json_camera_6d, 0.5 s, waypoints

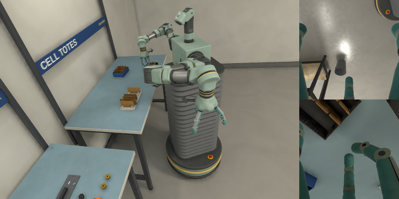R -32 -340 1848, 18 80 57, 2 58 -81, 60, tips 0 -87 145, 12 6 146, -12 7 146. L 257 98 873, 14 79 59, -24 -55 80, 142, tips 0 82 147, 71 -41 147, -71 -41 147. Base. Camera 934, -14 -79 -59
{"right": {"position": [-0.032, -0.340, 1.848], "rotation": [0.984, -0.156, -0.087, 0.020, 0.581, -0.814], "gripper": 0.060, "thumb": [0.000, -0.087, 0.145], "index": [0.012, 0.006, 0.146], "middle": [-0.012, 0.007, 0.146]}, "left": {"position": [0.257, 0.098, 0.873], "rotation": [-0.960, 0.256, -0.110, -0.239, -0.554, 0.798], "gripper": 0.142, "thumb": [0.000, 0.082, 0.147], "index": [0.071, -0.041, 0.147], "middle": [-0.071, -0.041, 0.147]}, "base": [0.000, 0.000, 0.000]}

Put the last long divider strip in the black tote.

{"right": {"position": [-0.096, -0.208, 1.688], "rotation": [0.819, -0.444, 0.364, 0.549, 0.422, -0.722], "gripper": 0.060, "thumb": [0.000, -0.087, 0.145], "index": [0.012, 0.006, 0.146], "middle": [-0.012, 0.006, 0.146]}, "left": {"position": [0.257, 0.098, 0.873], "rotation": [-0.960, 0.256, -0.110, -0.239, -0.554, 0.798], "gripper": 0.142, "thumb": [0.000, 0.082, 0.147], "index": [0.071, -0.041, 0.147], "middle": [-0.071, -0.041, 0.147]}, "base": [0.000, 0.000, 0.000]}
